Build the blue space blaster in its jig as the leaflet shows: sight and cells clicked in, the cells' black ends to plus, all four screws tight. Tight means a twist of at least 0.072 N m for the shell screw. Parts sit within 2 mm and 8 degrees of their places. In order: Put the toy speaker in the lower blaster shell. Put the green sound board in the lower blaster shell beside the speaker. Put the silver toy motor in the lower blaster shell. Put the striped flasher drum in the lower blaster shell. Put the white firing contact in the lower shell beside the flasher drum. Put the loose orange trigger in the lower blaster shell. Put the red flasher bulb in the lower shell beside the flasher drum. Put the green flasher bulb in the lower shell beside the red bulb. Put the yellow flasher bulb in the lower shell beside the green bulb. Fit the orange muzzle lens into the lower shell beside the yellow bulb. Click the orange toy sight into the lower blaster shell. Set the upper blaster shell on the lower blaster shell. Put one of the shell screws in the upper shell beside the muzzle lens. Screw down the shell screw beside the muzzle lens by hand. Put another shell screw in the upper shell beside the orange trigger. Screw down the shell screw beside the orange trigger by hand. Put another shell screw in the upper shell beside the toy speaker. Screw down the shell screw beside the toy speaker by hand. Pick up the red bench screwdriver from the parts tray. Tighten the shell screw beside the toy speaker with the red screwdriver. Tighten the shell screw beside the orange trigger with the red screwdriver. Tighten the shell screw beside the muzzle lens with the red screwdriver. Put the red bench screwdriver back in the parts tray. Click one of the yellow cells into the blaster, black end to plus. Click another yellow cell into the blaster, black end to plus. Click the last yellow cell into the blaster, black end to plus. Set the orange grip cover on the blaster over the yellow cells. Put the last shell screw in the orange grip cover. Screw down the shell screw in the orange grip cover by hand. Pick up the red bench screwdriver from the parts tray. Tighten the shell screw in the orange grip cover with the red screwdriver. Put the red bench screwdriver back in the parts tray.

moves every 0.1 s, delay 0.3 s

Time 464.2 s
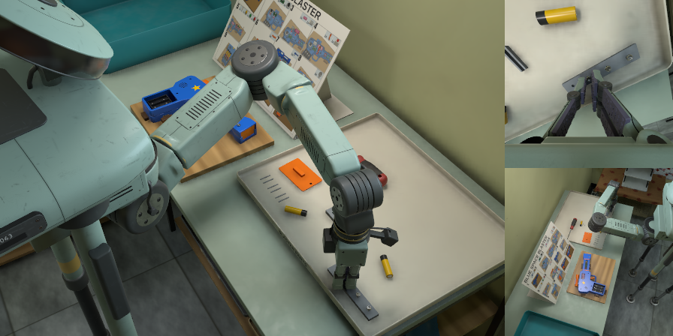C545 R541736418500600500500500400009e500670499

R500494500
R500488500
R500481500
R500478500
R500481500
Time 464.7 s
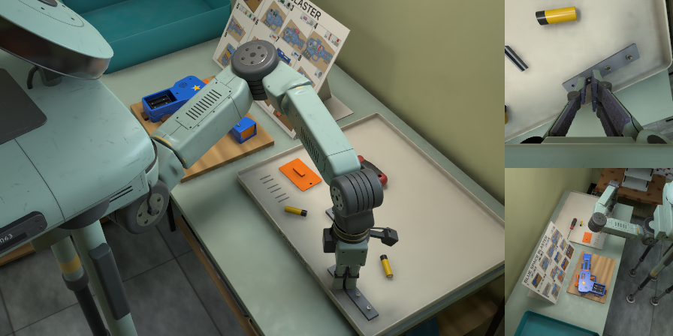C545 R541735418500600500500500400008e500669499

R500487499
R500494500
hold
hold
hold
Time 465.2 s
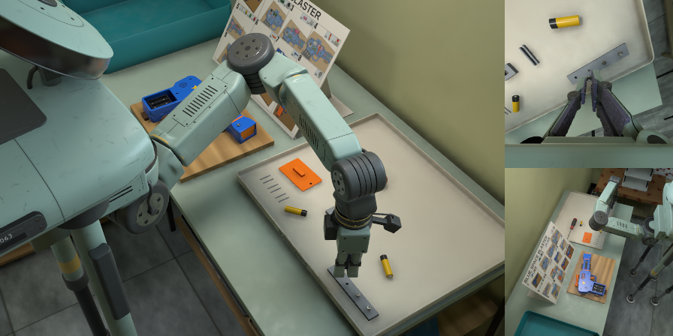C545 R541725418500600500500500400008e499665498

R500491501500499500500
R497482505500496500500
R490474518500487500500e482491512
R482473532500478500500e474503524
R476480545500470500500e461504532
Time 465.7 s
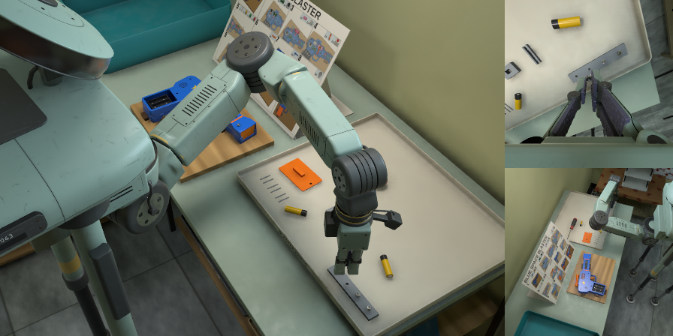C545 R540723418500600500501500400008e499664498

R472490552500465501500e448498534
R470496556501461501500e438493532
R469499556500461501500e434496528
R470500556500461501500e432498522
R469500556500461501500e430499516
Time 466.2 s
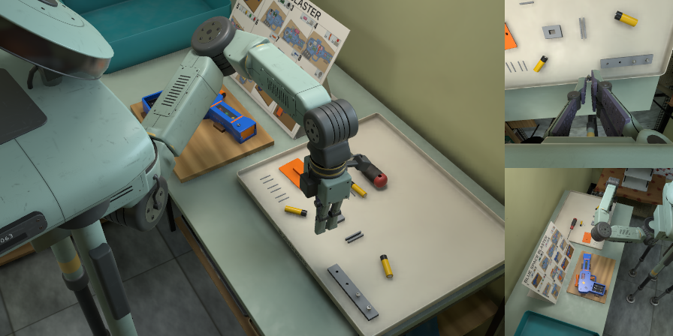C545 R529713438501600500548499412008e481663511

R469501557501461501500e429500510
R469501557500461501500e430501504
R469500557500460501500e431502499
R469500555500461501500
R469501556501461501500
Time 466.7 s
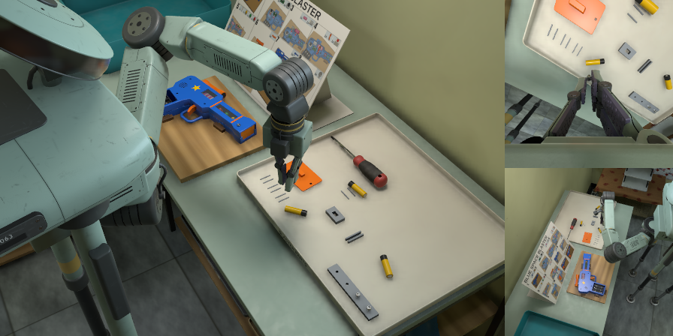C545 R512713467501600500593499464008e444662521

R470501555501462501500
R469500557501461500500e450501483
R469500556501461500500
R470500556500461500500
R470500556500461501500
